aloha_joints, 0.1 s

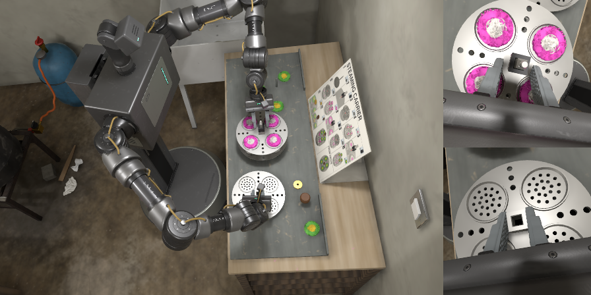R joints 82 40 -110 82 -38 35 -141, 542 -190 44, -15 69 -71, 98 20 0, 26. L joints 106 26 -117 115 -40 -2 -75, 503 69 153, 14 -43 -89, -95 -30 0, 40. Torso joints 732. Camera 744 -729 1506, -24 43 -87, 96 26 -14
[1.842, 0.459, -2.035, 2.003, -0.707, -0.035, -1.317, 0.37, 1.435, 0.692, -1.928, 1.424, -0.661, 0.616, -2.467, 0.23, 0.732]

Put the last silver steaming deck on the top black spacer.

[1.891, 0.561, -2.041, 2.102, -0.755, -0.056, -1.243, 0.66, 1.520, 0.722, -1.892, 1.517, -0.712, 0.614, -2.403, 0.14, 0.732]
